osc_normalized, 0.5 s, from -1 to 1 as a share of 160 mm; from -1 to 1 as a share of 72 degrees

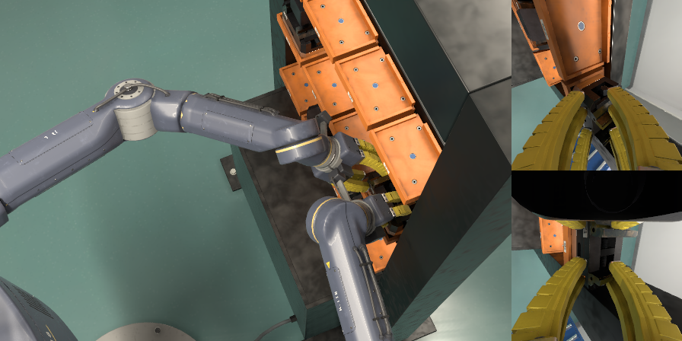R 735 -226 1052, 63 -8 -77, 72 -30 62, 34. L 766 -144 1045, 51 -43 -75, 75 -21 63, 34. Camera 288 -431 2376, 21 32 -92, 75 -66 -5

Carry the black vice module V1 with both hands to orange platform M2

[0.011, 0.188, 0.158, 0.001, -0.003, -0.006, 0.40, 0.015, 0.186, 0.159, -0.001, -0.001, -0.008, 0.41]
